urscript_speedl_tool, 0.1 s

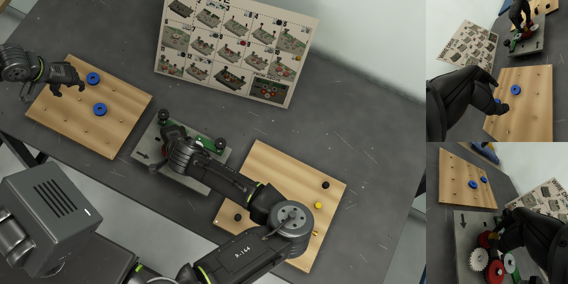R -18 1306 487, 0 100 2, -30 -2 95, 6, tips 13 26 104, 14 52 105, 6 38 53, -8 36 47, -18 35 43. L -279 1249 611, 0 100 0, -95 0 -31, 28, tips 12 -12 104, 12 -67 105, 5 -37 62, -8 -34 55, -18 -33 50. Base. Camera 1396, 7 93 36, 100 -8 0

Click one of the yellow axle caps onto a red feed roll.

speedl(in_tool([-0.005, 0.004, 0.022, 0.00, 0.00, 0.00]), a=5) # right
rq_move(255) # right
set_thumb([0.000, 0.000, 0.000]) # right
set_index([0.000, 0.000, 0.000]) # right
set_middle([0.000, 0.000, 0.000]) # right
set_ring([0.000, 0.000, 0.000]) # right
set_little([0.000, 0.000, 0.000]) # right
speedl(in_tool([0.000, 0.000, 0.000, 0.00, 0.00, 0.00]), a=5) # left
rq_move(166) # left
set_thumb([0.000, 0.000, 0.000]) # left
set_index([0.000, 0.000, 0.000]) # left
set_middle([0.000, 0.000, 0.000]) # left
set_ring([0.000, 0.000, 0.000]) # left
set_little([0.000, 0.000, 0.000]) # left
set_base([0.000, 0.000, 0.00])
